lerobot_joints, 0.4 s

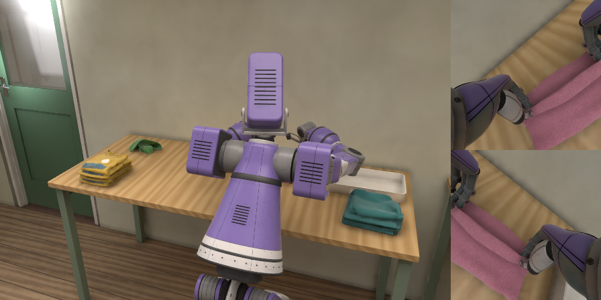R joints 104 20 -70 77 57 -87 49, 599 -48 48, -34 -2 -94, 94 5 -34, 0, tips 16 41 123, 21 57 125, 4 55 124, -12 52 122. L joints 93 27 -50 79 49 -93 33, 607 148 47, -34 2 -94, -94 5 34, 0, tips 17 -40 123, 21 -56 125, 4 -54 124, -13 -51 122. Torso joints 354. Base. Camera -1086 -351 879, 85 35 -39, 38 -93 -1
{"right_j1.pos": 103.7, "right_j2.pos": 20.1, "right_j3.pos": -70.0, "right_j4.pos": 76.7, "right_j5.pos": 57.2, "right_j6.pos": -87.3, "right_j7.pos": 48.6, "right_grip.pos": 0, "right_thumb_x.pos": 16.3, "right_thumb_y.pos": 41.0, "right_thumb_z.pos": 122.6, "right_index_x.pos": 20.7, "right_index_y.pos": 56.8, "right_index_z.pos": 125.0, "right_middle_x.pos": 4.0, "right_middle_y.pos": 54.9, "right_middle_z.pos": 123.8, "right_ring_x.pos": -12.5, "right_ring_y.pos": 51.6, "right_ring_z.pos": 121.5, "left_j1.pos": 92.6, "left_j2.pos": 27.1, "left_j3.pos": -50.0, "left_j4.pos": 79.2, "left_j5.pos": 48.6, "left_j6.pos": -93.4, "left_j7.pos": 32.8, "left_grip.pos": 0, "left_thumb_x.pos": 16.9, "left_thumb_y.pos": -40.2, "left_thumb_z.pos": 123.2, "left_index_x.pos": 21.0, "left_index_y.pos": -56.3, "left_index_z.pos": 125.3, "left_middle_x.pos": 4.1, "left_middle_y.pos": -53.9, "left_middle_z.pos": 124.4, "left_ring_x.pos": -12.7, "left_ring_y.pos": -50.6, "left_ring_z.pos": 121.8, "t1.pos": 353.7, "forward.pos": 0.0, "left.pos": 0.0, "turn_left.pos": 0.0}

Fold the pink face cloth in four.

{"right_j1.pos": 103.5, "right_j2.pos": 19.3, "right_j3.pos": -70.2, "right_j4.pos": 74.5, "right_j5.pos": 57.1, "right_j6.pos": -86.5, "right_j7.pos": 47.5, "right_grip.pos": 0, "right_thumb_x.pos": 17.3, "right_thumb_y.pos": 53.9, "right_thumb_z.pos": 117.4, "right_index_x.pos": 20.3, "right_index_y.pos": 46.7, "right_index_z.pos": 121.1, "right_middle_x.pos": 4.3, "right_middle_y.pos": 52.4, "right_middle_z.pos": 122.8, "right_ring_x.pos": -12.5, "right_ring_y.pos": 51.5, "right_ring_z.pos": 121.6, "left_j1.pos": 92.5, "left_j2.pos": 26.5, "left_j3.pos": -50.0, "left_j4.pos": 77.3, "left_j5.pos": 48.6, "left_j6.pos": -92.5, "left_j7.pos": 32.1, "left_grip.pos": 0, "left_thumb_x.pos": 16.7, "left_thumb_y.pos": -55.5, "left_thumb_z.pos": 117.0, "left_index_x.pos": 19.9, "left_index_y.pos": -45.9, "left_index_z.pos": 121.3, "left_middle_x.pos": 4.6, "left_middle_y.pos": -50.7, "left_middle_z.pos": 123.2, "left_ring_x.pos": -12.7, "left_ring_y.pos": -50.8, "left_ring_z.pos": 121.8, "t1.pos": 353.7, "forward.pos": -0.1, "left.pos": -0.2, "turn_left.pos": 0.0}
